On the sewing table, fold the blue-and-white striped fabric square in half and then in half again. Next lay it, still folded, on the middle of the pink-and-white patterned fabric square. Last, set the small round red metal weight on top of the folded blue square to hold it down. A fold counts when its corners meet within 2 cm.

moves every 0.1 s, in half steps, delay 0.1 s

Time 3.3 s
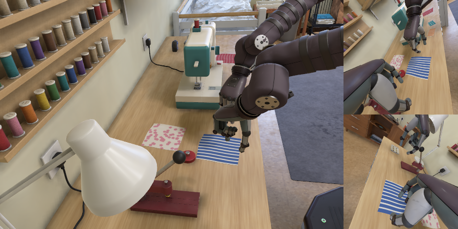C533 R544645454500600501450501413025t515512640i515569640m506535580r491532570l478531562e631545501 L532627405500600500544500410025t515488640i515431640m507465580r491468570l478468562e623539355

R486570429498456501500t500499500i500499500 L490546528500532500500t500501500i500501500m500501500l500500501
R493546452498470501500t500501500i500505501m500500501l500500501 L493530519500522500500t500499500i500495501m500500501l500500501
R498524475i500502500
Rr499500500 L502504506i500498500r499500500
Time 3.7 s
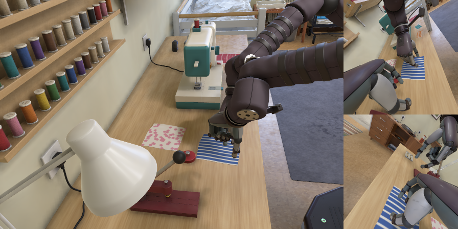C533 R542655444500600501469501405024t515513640i515570640m506535580r492532570l478532563e623557498 L530634408500600500530500405024t515487640i515430641m507465580r492468570l478468563e616546355

L503498503
hold
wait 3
R503496501 L503496501
hold
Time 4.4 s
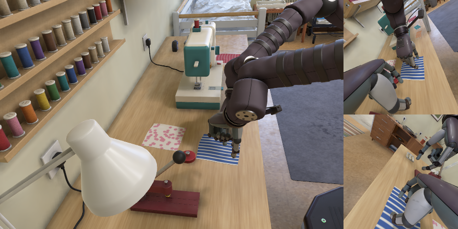C533 R542655444500600500469500405024t515513640i515570640m506535580r491532570l478532563e623557499 L530634409500600500530500404024t515487640i515430640m507465580r491468570l478468563e616546355

hold
L503496503
hold
hold
R500516500
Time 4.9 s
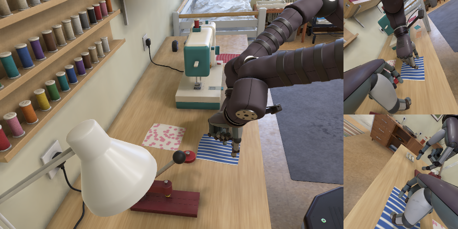C533 R542655444500600500469500405024t515513640i515570640m506535580r491532570l478532563e623557499 L530634409500600500530500404024t515487640i515430640m507465580r491468570l478468563e616545355

R499532498 L502498499
R500544500
R500542500
R501534502
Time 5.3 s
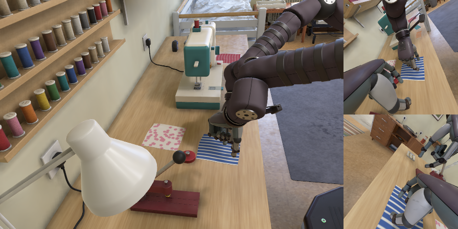C533 R542661444500600500469500405024t515513640i515570640m506535580r491532570l478532563e621560498 L530634409500600500530500404024t515487640i515430640m507465580r491468570l478468563e616545355

R502528499
hold
R504508501
Rt499501500
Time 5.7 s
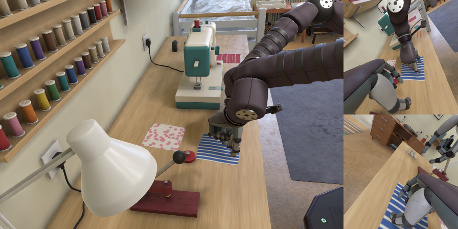C533 R541664444500600501469500405024t516513640i515569640m506535580r491532570l478532563e620562498 L530634409500600500530500404024t515487640i515430640m507465580r491468570l478468563e616545355

hold
Ri500501501 L503498501
hold
R510506499t499502500
R516504497 L501498504501502502500
R525504494 L499502523501510502500
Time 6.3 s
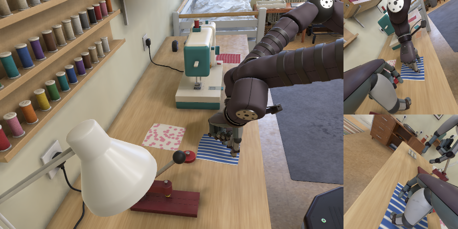C533 R542664444499600500469500405024t515513640i515569640m506535580r491532570l478532563e620561498 L530634409500600500530500404024t515487640i515430640m507465580r491468570l478468563e616546355

R533504492 L496508545500520500500
R539504490 L493520576500532500500
R541504489 L489534598500542500500
R539504490 L487548616500548500500
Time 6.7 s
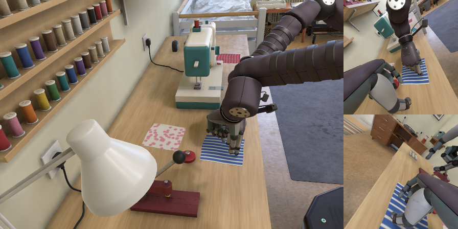C533 R546664443499600500469500405023t514515640i515570641m506535580r491532570l478532563e622558499 L529636417500600500517500401024t515487640i515430640m507465580r491468570l478468563e609552360

R532504490t501500500 L487560622500552500500
R523504493t501499500 L487566617500550500500
Ri500502500 L489566609500546500500
R508504499t501499500 L491560589501538502500
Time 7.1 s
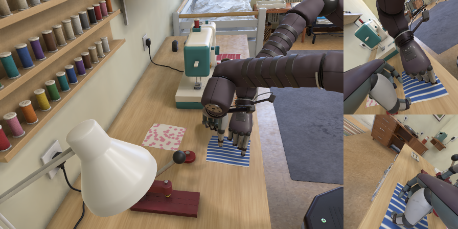C533 R551664441499600500469500405023t514515639i515569641m506535580r491532570l478532563e623556499 L526647438500600500486500401024t515486640i515430640m507465580r491468570l478468563e597569376

L493548569501530502500
L496530541
Rt502499500
L501502504
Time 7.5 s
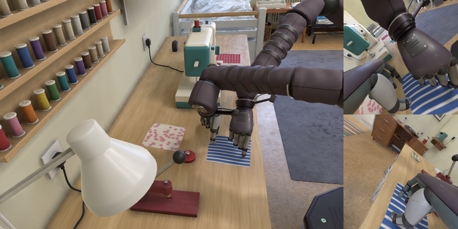C533 R551664441499600500469500405023t514515639i515570640m506535580r491532570l478532563e624556499 L525655450500600500470500405024t515486640i515430640m507465580r491468570l478468563e594579387

Ri501501501
Rt501499501 L502498499500500500500
hold
hold
Rt500499500i500500501 L501516497
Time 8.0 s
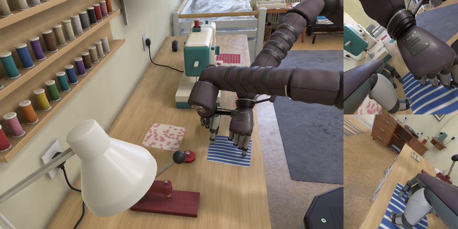C533 R551664441499600500469500405024t516514640i516571641m506535580r491532570l478532563e624556499 L525655450500600500470500405024t515486640i515430640m507465580r491468570l478468563e594579387

L501532497500498500500
L501544496
Ri500501500 L501542497
Rt499500500 L502534499
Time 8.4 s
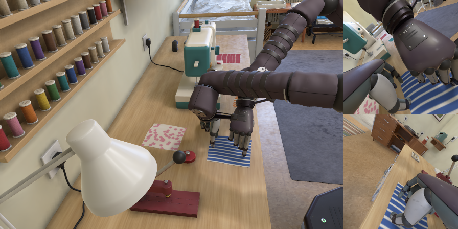C533 R551664441499600500469500405024t516513640i515570641m506535580r491532570l478532563e624556499 L525660449500600500470500404024t515486640i515430640m507465580r491468570l478468563e594583388

Rt499501500 L503524501
hold
hold
hold
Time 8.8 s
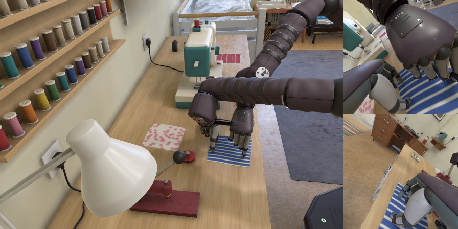C533 R551664441500600500469500405024t515514640i515570641m506535580r491532570l478532563e624556499 L525664449500600500471500404024t515487640i515430640m507465580r491468570l478468563e593584388

Rt500505500i500495500 Lt500495500i500504500
hold
Ri500494500 Li500504500
Rt500504500i500494500 Lt500495500i500504500
Rt500504500i500494500 Li500504500
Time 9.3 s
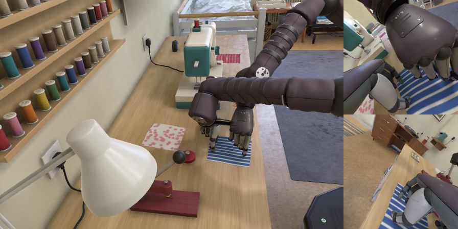C533 R551664441500600500469500405018t515518640i515566641m506535580r491532570l478532563e623556499 L525664449500600500471500404019t515483640i515434640m507465580r491468570l478468563e593584388

Rt500504500i500494500 Lt500496500i500504500
Rt500504500i500493500 Lt500495500i500504500
Rt500505500i500493500 Lt500495500i500504500
Rt500505500i500493500 Lt500495500i500504500
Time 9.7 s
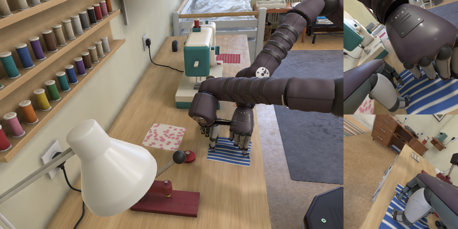C533 R551664441499600500469500405011t515523640i515562641m506535580r491532570l478532563e623556499 L524664449500600500471500404013t515480640i515439640m507465580r491468570l478468563e593584388

Rt500505500i500492499 Lt500495500i500504500
Rt500505500i500492499 Lt500495500i500504500
Rt500505500i500493499 Lt500495500i500504500
Rt500505500i500494500 Lt500494500i500505500
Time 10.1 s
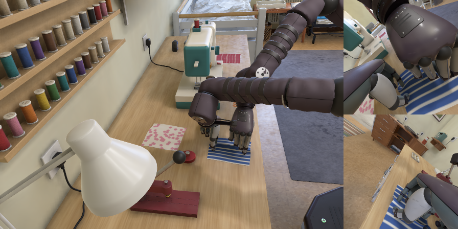C533 R551664441500600500469500405001t515528640i515554641m506535580r491532570l478532563e624556499 L524664449500600500471500404006t515476640i515443641m507465580r491468570l478468563e593584388

Rt500505500i500494500 Lt500494500i500505500
Rt500505500i501494500 Lt500494500i500505500
Rt500506500i501493500 Lt500494500i500505500
Rt500506499i501493499 Lt500493499i500505500
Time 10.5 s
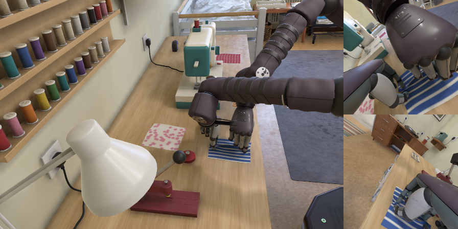C533 R551664441500600500469500405000t515533640i515549641m506535580r491532570l478532563e623556499 L524664449500600500471500404000t515471640i515449641m507465580r491468570l478468563e593584388

Rt500507499i500493499 L504504501t500493499i500505500
Rt500505499i500495498 Lt500494500i500505500
Rt501509497i502491496m500500498r500500498l500500498 Lt500497500i500501500
Rt501514496i502486494m500500496r500500496l500500497 Lt501494498i501506497m500500499r500500499l500500499
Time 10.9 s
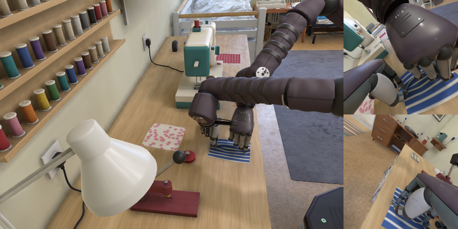C533 R551664441499600500469500405000t514533641i515548642m506535580r491532570l478532563e623556499 L525664449500600500471500404000t515467641i515453642m507465580r491468570l478468563e593584388

Rl500500497 Lt501489496i502511495m500500496r500499497l500500497
Ri502486494m500500496r500501496l500500497 Lt501487496i502513495r500500496
Rm500500496r500501496l500500497 Lm500500496r500500496l500500497
Rm500500496l500501497 Lm500500496r500499496l500499497
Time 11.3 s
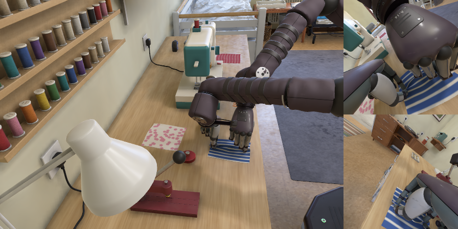C533 R551664441500600500469500405000t514533641i515547642m507536576r491533565l478532559e624556499 L525664449500600500471500404000t515467640i515453641m507465577r491468567l478468560e593584388

Rm500500496r500501497l500501497 Lm500500496r500499496l500499497
Rm500500496r500501497l500501497 Lm500500496r500499497l500499497
Rm500500496r500501497l500501497 Lm500500496r500499497l500499497
Rm500500496r500501497 Lm500500496r500499497l500499497
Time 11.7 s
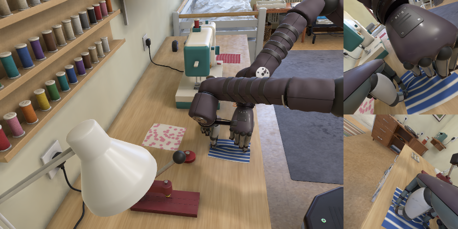C533 R551664441500600500469500405000t514533641i515547642m507536571r491534561l478533555e624556499 L525664449500600500471500404000t515468640i515453641m507464572r491466562l478467556e593584388

Rm500501496l499501498 Lm500500496r500499497l500499497
R503502503500498500500r500502498 L502498499m500499497r500499497
R503492503m500501498l499501499 L502488499m500499497r500498498l499499498
R503480503500496500500l500501499 L502478499m500498498l499499499
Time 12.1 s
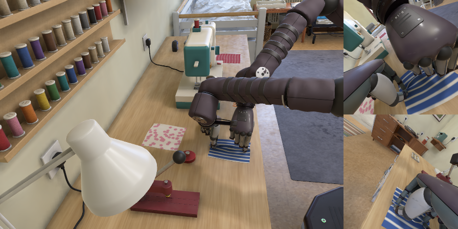C533 R551664441500600500470500405000t514533641i515547642m507538567r491536558l477534552e624556499 L525664449500600500471500404000t515468640i515453641m507464567r491465558l478466553e593584388

R504468499 L503466497l499498499
R502462493 L503462495
R501460489 L501460491
R498458488 L498458488
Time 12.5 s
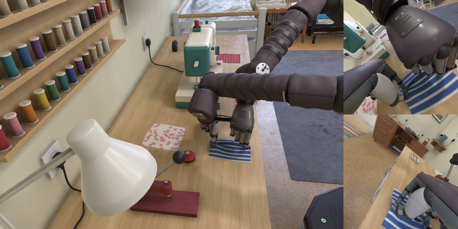C533 R551659440500600500471500404000t514533641i515547642m507538566r491537558l477535552e625553499 L524659449500600500471500404000t515468640i515454641m507462566r491464558l477464552e594580387

R498456486 L498456486
R496456482 L496456482
R496458480 L496458482
R498470486496500501500 L498470486496500501500
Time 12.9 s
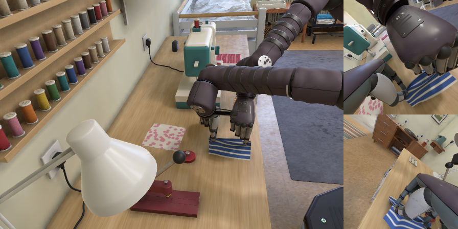C533 R550652438499600500471500404000t514533641i515547642m507538566r491537558l477535552e627550497 L524651446500600500470500404000t515468640i515454641m507462566r491464558l477464552e595577386

R501488497490500503500 L501486497489500504500
R506506513483500505500 L506504513481500506500
R510518526477500505500 L510518526475500508500
R514526537471500507500 L514526537471500509500
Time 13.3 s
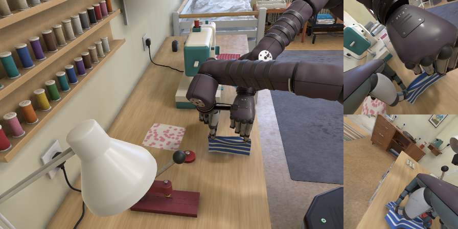C533 R550650437498600494471493404000t514533641i515547642m507538566r491537558l477535552e627552504 L523650446498600493471493405000t515468640i515454641m507462566r491464558l477464552e596575389

R517532547470500510500 L517532547470500510500
R519538553466500511500 L519536553468500510500
R518540557464500512500 L520538557464500513500
R518540557463500510500 L520540555464500513500
